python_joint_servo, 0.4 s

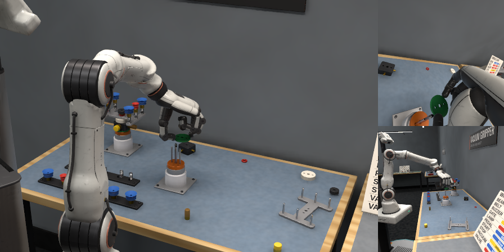R joints -38 3 106 -59 66 60, 562 249 168, 3 -4 -100, 94 -35 4, 26, tips 24 34 154, 23 100 156, 9 63 92, -15 60 82, -31 58 74. Torso joints 405. Camera -455 -955 917, 60 69 -41, 76 -65 1
arm.servo_j([-0.665, 0.059, 1.855, -1.038, 1.150, 1.039])
arm.gripper.move(0.026)
arm.move_thumb(0.024, 0.034, 0.154)
arm.move_index(0.023, 0.100, 0.156)
arm.move_middle(0.009, 0.063, 0.092)
arm.move_ring(-0.015, 0.060, 0.082)
arm.move_little(-0.031, 0.058, 0.074)
torso.move(0.405)

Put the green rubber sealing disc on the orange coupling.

arm.servo_j([-0.709, 0.064, 1.863, -1.064, 1.217, 1.099])
arm.gripper.move(0.011)
arm.move_thumb(0.024, 0.038, 0.153)
arm.move_index(0.024, 0.096, 0.155)
arm.move_little(-0.030, 0.058, 0.074)
